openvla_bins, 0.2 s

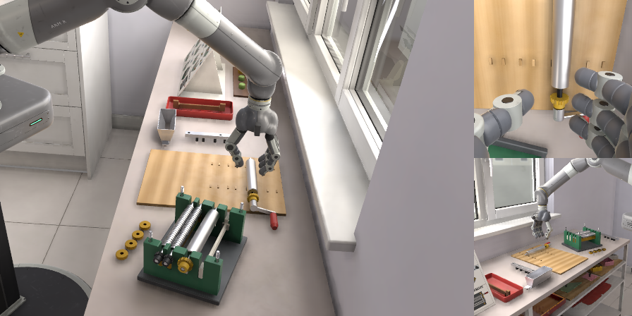R 41 10 1351, -9 84 54, 100 8 4, 42, tips 0 -33 176, 30 31 178, 0 31 178, -30 31 178. Base. Camera 858, 10 -83 -54

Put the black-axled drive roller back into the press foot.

133 140 153 127 128 125 70 128 128 128 128 128 128 128 128 128 128 128 128 128 128 128
